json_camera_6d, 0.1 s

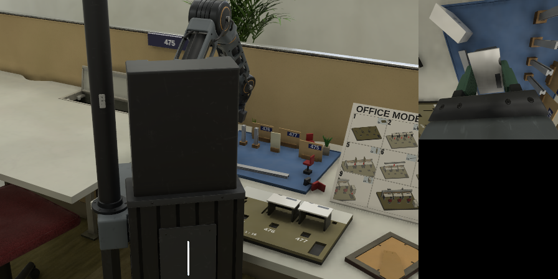R 56 -29 1903, -25 84 48, 41 -36 84, 47. Base. Camera 812, 0 -92 -39
{"arm": {"position": [0.056, -0.029, 1.903], "rotation": [-0.877, -0.407, 0.257, 0.411, -0.356, 0.839], "gripper": 0.047}, "base": [0.000, 0.000, 0.000]}

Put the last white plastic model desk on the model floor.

{"arm": {"position": [0.067, -0.031, 1.855], "rotation": [-0.871, -0.416, 0.262, 0.419, -0.349, 0.839], "gripper": 0.038}, "base": [0.000, 0.000, 0.000]}
